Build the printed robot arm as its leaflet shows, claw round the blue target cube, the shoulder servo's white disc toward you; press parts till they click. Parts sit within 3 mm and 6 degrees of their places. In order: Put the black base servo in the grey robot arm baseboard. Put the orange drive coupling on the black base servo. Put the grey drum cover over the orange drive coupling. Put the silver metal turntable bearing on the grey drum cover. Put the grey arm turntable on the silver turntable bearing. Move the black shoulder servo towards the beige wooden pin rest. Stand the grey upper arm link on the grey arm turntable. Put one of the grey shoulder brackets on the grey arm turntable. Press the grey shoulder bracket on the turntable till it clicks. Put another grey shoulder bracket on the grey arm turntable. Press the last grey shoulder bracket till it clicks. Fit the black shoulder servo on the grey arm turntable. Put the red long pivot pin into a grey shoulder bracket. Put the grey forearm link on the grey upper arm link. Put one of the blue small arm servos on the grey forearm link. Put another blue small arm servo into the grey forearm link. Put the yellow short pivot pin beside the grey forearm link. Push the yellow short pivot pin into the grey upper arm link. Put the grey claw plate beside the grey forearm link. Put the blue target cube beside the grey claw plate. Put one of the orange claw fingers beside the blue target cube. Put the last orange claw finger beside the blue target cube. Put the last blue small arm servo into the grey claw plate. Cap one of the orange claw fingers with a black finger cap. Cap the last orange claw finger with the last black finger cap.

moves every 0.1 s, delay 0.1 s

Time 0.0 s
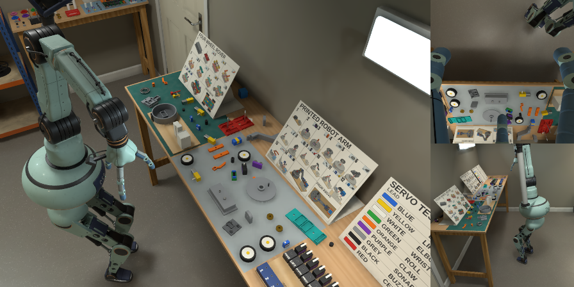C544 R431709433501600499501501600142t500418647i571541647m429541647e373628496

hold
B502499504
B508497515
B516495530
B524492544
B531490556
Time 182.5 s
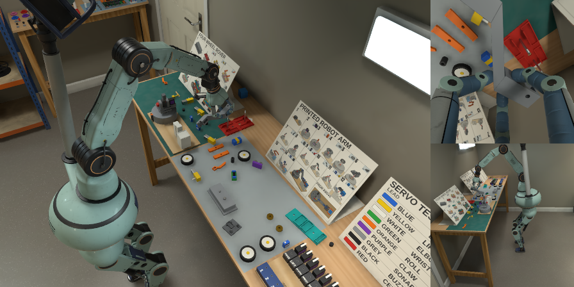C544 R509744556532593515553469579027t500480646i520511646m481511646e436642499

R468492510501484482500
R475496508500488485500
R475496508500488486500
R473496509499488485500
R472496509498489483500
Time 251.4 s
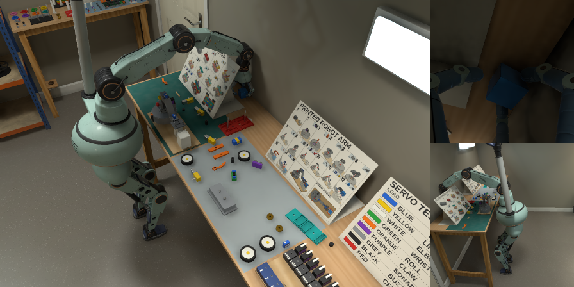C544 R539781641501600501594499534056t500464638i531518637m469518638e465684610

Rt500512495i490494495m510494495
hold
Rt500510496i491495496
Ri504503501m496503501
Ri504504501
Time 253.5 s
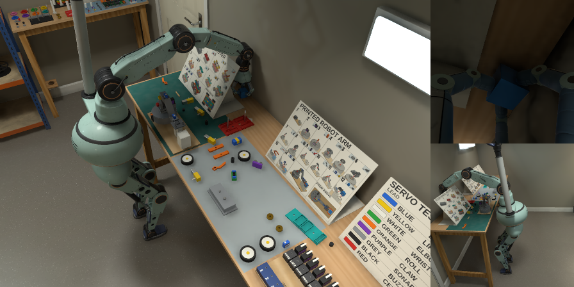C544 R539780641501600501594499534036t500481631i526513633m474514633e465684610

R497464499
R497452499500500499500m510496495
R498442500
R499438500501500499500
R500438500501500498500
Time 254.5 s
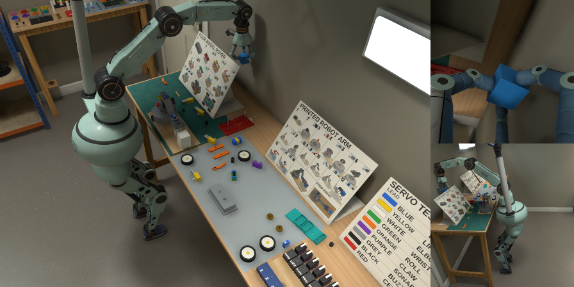C544 R537724641507600503594492534036t500481631i526513633m474514633e453662605

R486456479500500500500
R477472467499498502500
R470488457498496503500
R466502451498489503500
R465512450498481503500
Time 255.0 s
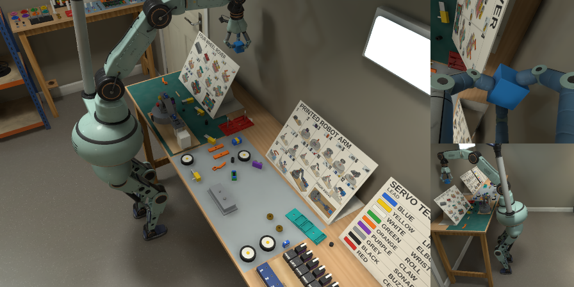C544 R527705627506600503593493536036t500481631i526513633m474514633e442647596

R465519451498475503500t500503499
R466523452498471502500
R467525452498470502500i490497495
R467527452499470502500
R468527454500470501500
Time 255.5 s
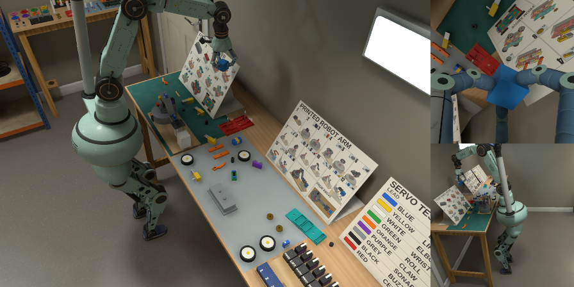C544 R508716600502600502567497574036t500481631i526513633m474514633e424634585

R468528454500470500500
R468527454499470500500
R468528454499470500500
R468528454500470500500
R468527454500470500500
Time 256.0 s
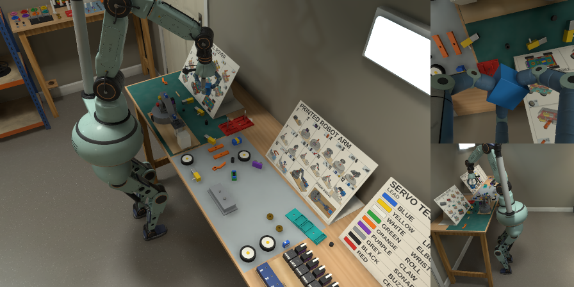C544 R490731576501600503517497599035t500481631i526513633m474514633e413629580

R468527454500470500500i489498495
R470526456499471499500
R473525460499476499500
R476523465499481500500
R481521472499487500500
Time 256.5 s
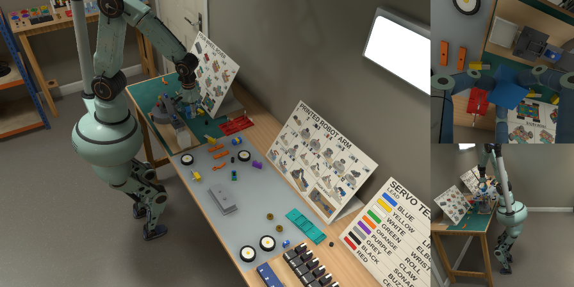C544 R473745552501600503466497594035t500481631i526513633m474514633e410629576

R486520480499492500500
R492522489
R497523498500499501500
R499518502
R499512502
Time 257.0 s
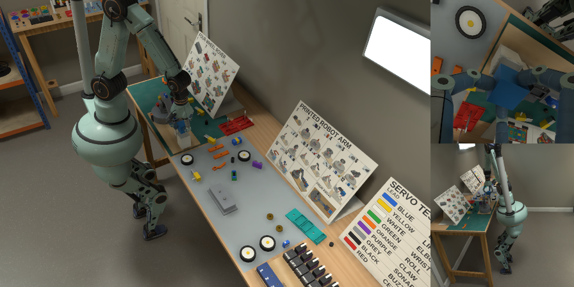C544 R467757543500600503453497588035t500481631i526513633m474514633e417631571

R499506501
hold
hold
hold
R500502500499500500500m512497495
R500504500498500500500
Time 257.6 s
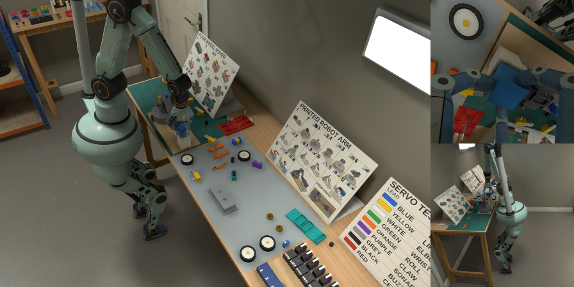C544 R466761544500600503453497588035t500481631i526513633m474514633e419632570

R500505500
R500504500
R500504500
R500504500
hold
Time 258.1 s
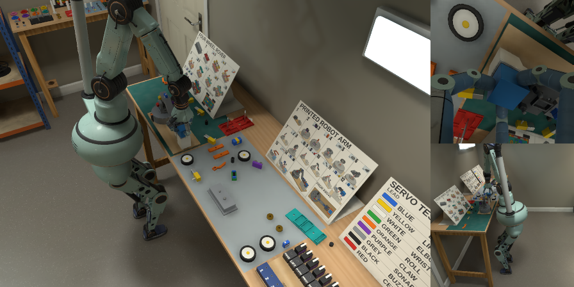C544 R466763544499600502453498588035t500482631i526513633m474514633e420632570

Rt500502499
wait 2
Rt500501500i494499498m506498498
Rt500501500i499500500m501500500
Rt500498500i502501500m498501500
R500500500t500495500i504502502m496502501
Rt500489503i507504507m493504506
R500499500t500488503i506504506
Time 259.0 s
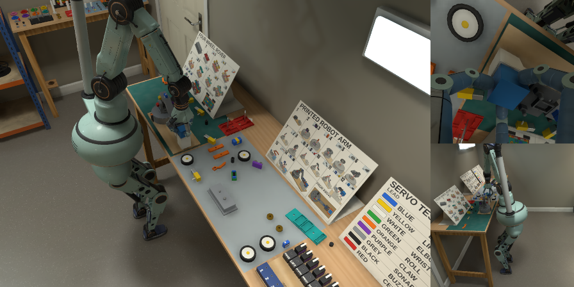C544 R466764544500600502453498588042t500478631i529515634m471516634e421632570

R500496500i500502500m499501500
R500492500t500495501i497500497m503499497
R500486500
R500482500t500498501
R500485500
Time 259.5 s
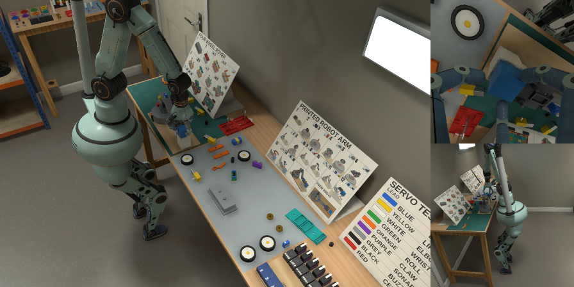C544 R466759544500600502453498588052t500467634i530517636m470517636e418631571

R500491500t500499501
R501495500
hold
R500500500
hold
Rt500505497i495497497m505497497
R500496503t500512497i490494497m511494497
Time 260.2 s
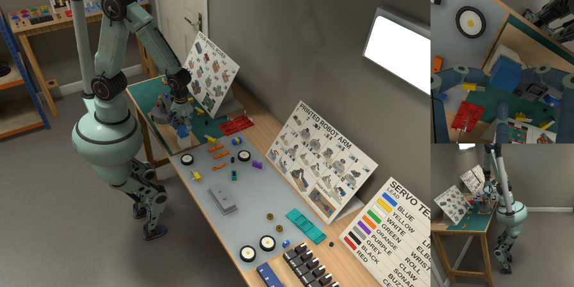C544 R466755544500600502453498588053t500466636i530517636m470517635e414630573

R499492508500499500500
R499492519500497500500t500500499i498499498m502499498
R501496531500494500500i497498500m503498500
R509503542500487501500t500503500i499500500m501500500
R516509549500480502500t500509498i494497498m505497498
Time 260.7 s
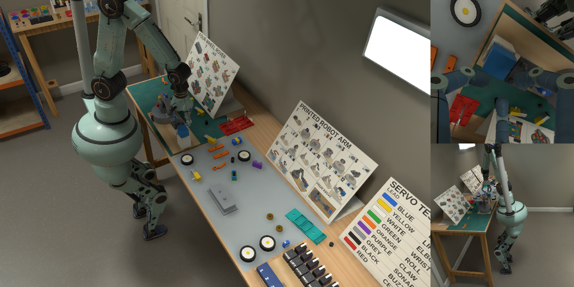C544 R466753552500600501449499586035t500472632i522513632m479512632e411629576

R519512553500476502500t500505500i498499500m501499500
R518513557500474501500t500501499i496497498m504498498
R515513560501472501500t500498501i501500501m499501501
R509513560501473501500t500500501
R504512561501473500500t500500501
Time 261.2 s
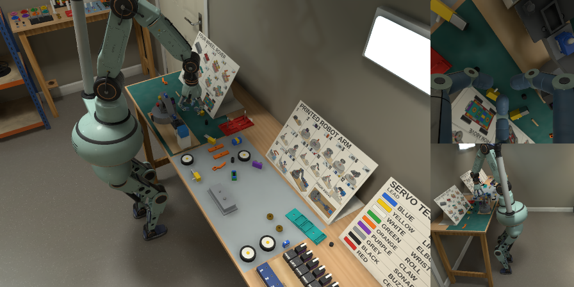C544 R475758581496600499417498556025t500478632i517510631m483510631e419632582

R498512562501473500500m499500501
R492511562501474500500
R487510561502475500500
R482509559502475500500
R477509557502475500500
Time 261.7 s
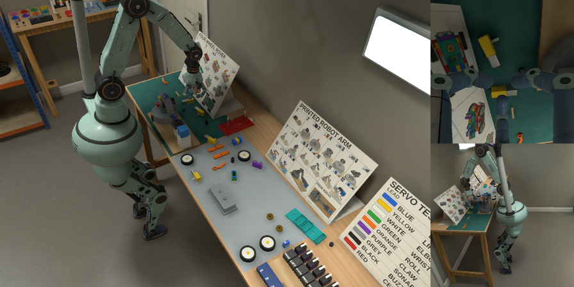C544 R474764614497600496401497511028t500478633i519511632m481511633e424636594

R472508556502475500500
R468508553502476500500
R463507551503476500500
R460506547503477500500
R456505544503477500500
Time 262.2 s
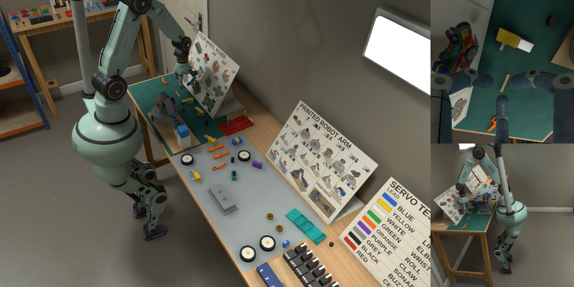C544 R459769643499600497406498466028t500478633i519511632m481511633e422638606

R455505541503479500500
R458507537502482500500
R463509535502486500500
R473511530502491500500
R482513524501494500500
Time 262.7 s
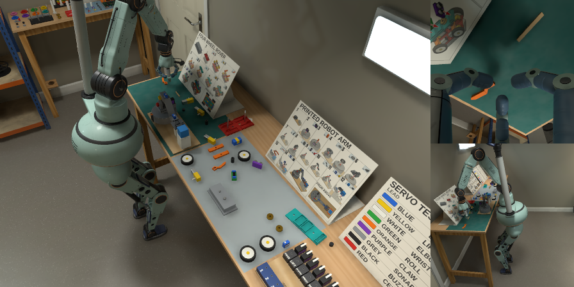C544 R437772666501600500424500435028t500478633i519511632m481511633e415641617

R491512515
R496510508501499501500
R499506502
hold
hold
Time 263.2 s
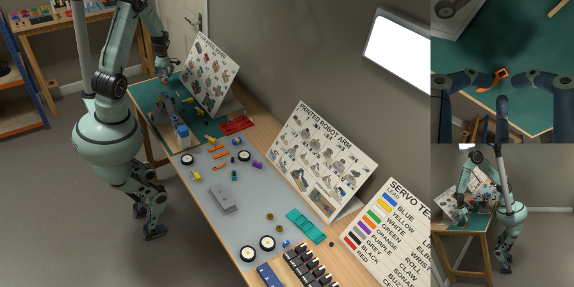C544 R432777673500600501428501431028t500478633i519511632m481511633e415645624

hold
R500505500
R501510500
R501513499
R500514499
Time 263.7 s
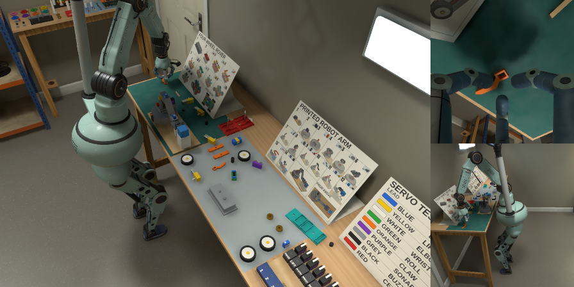C544 R432780673500600501428501431028t500478633i519511632m481511633e415646625

R500513500
R500511500
R500508500
R500505500
hold
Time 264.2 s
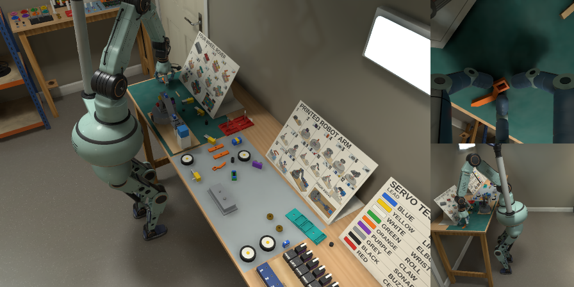C544 R432786673500600501428501431028t500478633i519511632m481511633e417649629

hold
hold
Rt500505500i496498500m505498500
hold
Rt500505500i496498500m505497500
Rt500504500i496498500m504497500
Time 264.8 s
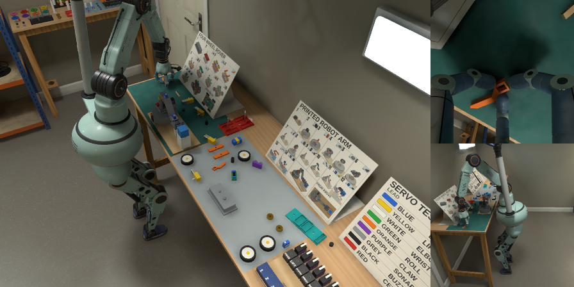C544 R432786673500600501428501431021t500482633i517509633m484510633e417650629

Rt500504500i496498500m504497500
Rt500500499i498499499m503498498
Rt500503496i495497496m507495494
Rt500506494i492495493m510493491
Rt500508495
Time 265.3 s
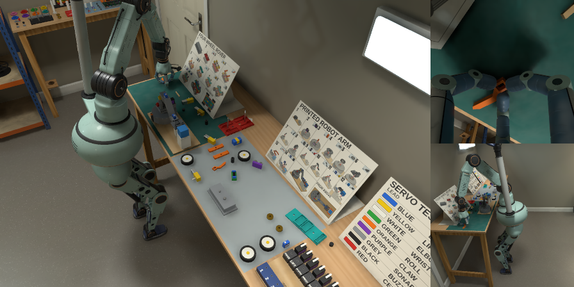C544 R432786673500600501428501431015t500483633i512507631m487509633e417650629

Rt500507496i495497497m507494495
Rt500505497i497498498m505494496
hold
hold
R500494500t500506496
R500487500
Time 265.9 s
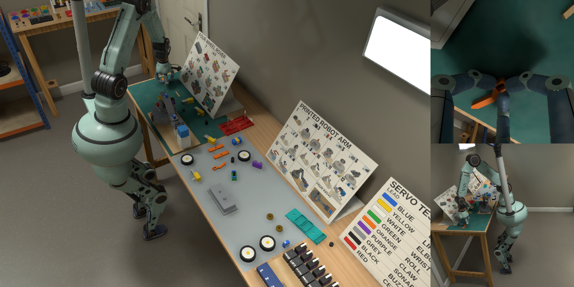C544 R432786673500600501428501431014t500483633i511506631m487509632e417650629

R500475500
R501464498500501500500
R503460490500506500500
R506461481500512500500i497497498m506492495
R510464468499522501500t500507495i496497497m507491494
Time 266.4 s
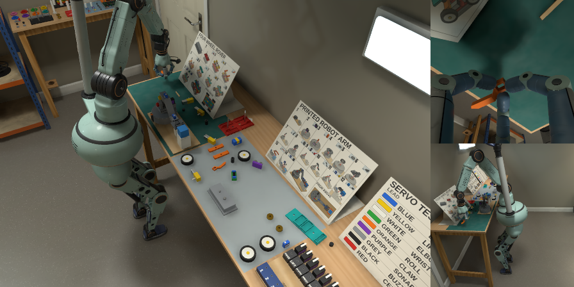C544 R432772671500600501425501434014t500483633i511506631m487509632e413641619

R514468457498532501500t500508494i495496496m507491493
R516472449498540501500
R517475444498544501500
R518478441498545501500
R518480441497545501500
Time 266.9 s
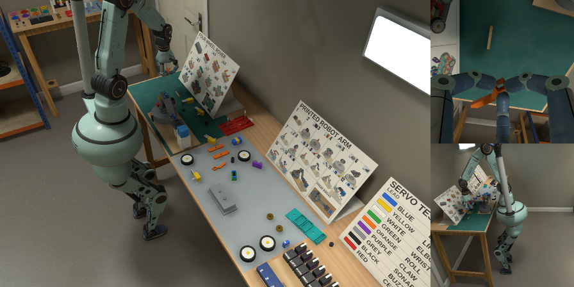C544 R439755647499600501401499489014t500482633i511506630m487509632e407630596

R518481440496546501500
R519481439496546500500
R519482439496546500500
R519484439495545500500t500509494i496496497m507490493
R519486440495545500500
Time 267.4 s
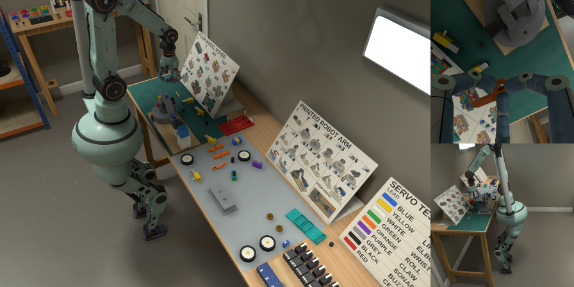C544 R448744615497600499426498567014t500482633i511506630m487509632e394626580

R520487439495546499500
R520490437495546499500
R520495437494545500500
R519502441494543499500
R518509446495540499500i497497498m507490493
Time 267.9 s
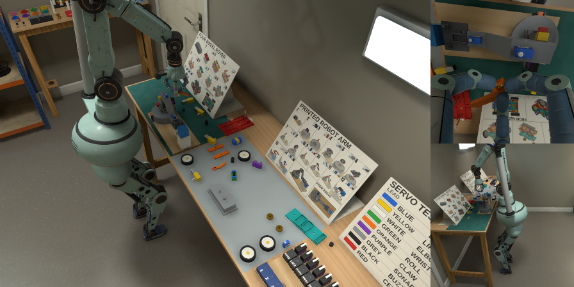C544 R458738581494600497501503600014t500482633i511506630m487508632e391626581

R514519453495533499500
R512527461496526499500
R508530474497517499500
R505528486498509499500
R502523494498504499500
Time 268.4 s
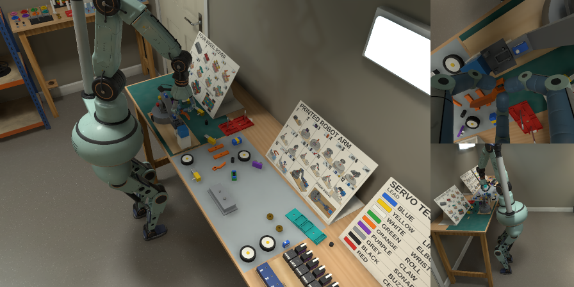C544 R464748559493600495553508584014t500482633i511505630m487508632e407628579

R501517498499502500500
R501510499t500508494i499499500m505490494
Rt500507495i501500501m504492495
hold
hold
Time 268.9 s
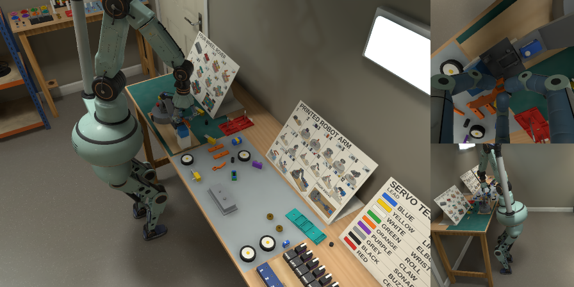C544 R465756557492600494557509582014t500482633i511505631m487508632e414630577

R499502500501498500500t500507495
R499504500502496500500i496499497
R499505500
R500504500i497500498
R500504500
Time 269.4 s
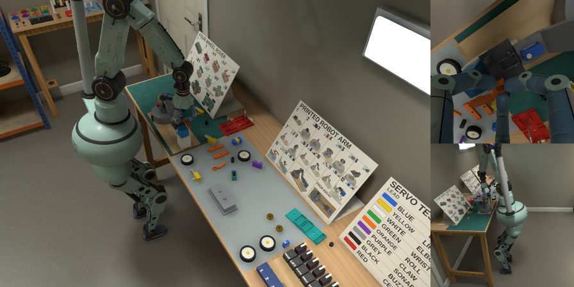C544 R465758557493600496554508584014t500483632i510506630m486508633e414630577

R500504500
hold
Ri499499499
hold
hold
R500500500499497498500
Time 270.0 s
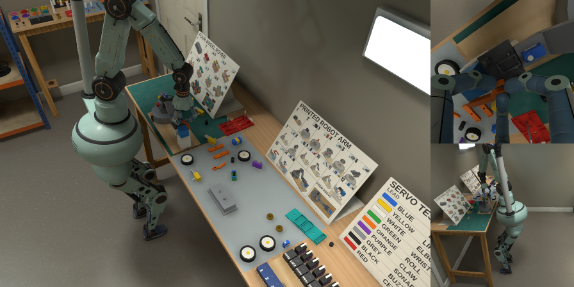C544 R465759557493600496554508584014t500483632i510506630m486508633e416630577

R500500500499494497500
R499501500i500498500
R499504500
R500505500
R500505500
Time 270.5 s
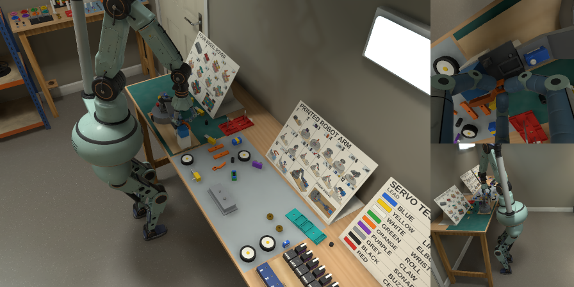C544 R464760557496600494549507587014t500483632i511505630m486508633e415630577

hold
R500501500
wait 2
Rt500503498m503496497
Rt500501500i499500500m501500500
Rt500498500i502501500m498501500
Rt500497500i503502500m497502500
